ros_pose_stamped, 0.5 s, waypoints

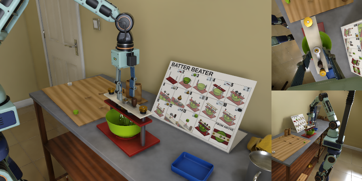R 466 -285 203, 0 0 -100, 100 -10 -1, 50. Base. Camera -59 -905 559, 63 67 -39, 73 -68 0
pose: {position: {x: 0.4662, y: -0.2854, z: 0.2031}, orientation: {x: -0.740, y: -0.672, z: 0.000, w: 0.003}}
gripper: {position: 0.0504}
base: {forward: 0.0000, left: 0.0000, turn_left: 0.000}

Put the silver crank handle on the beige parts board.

pose: {position: {x: 0.4664, y: -0.2854, z: 0.1856}, orientation: {x: -0.741, y: -0.672, z: 0.000, w: 0.003}}
base: {forward: -0.0001, left: -0.0002, turn_left: 0.000}
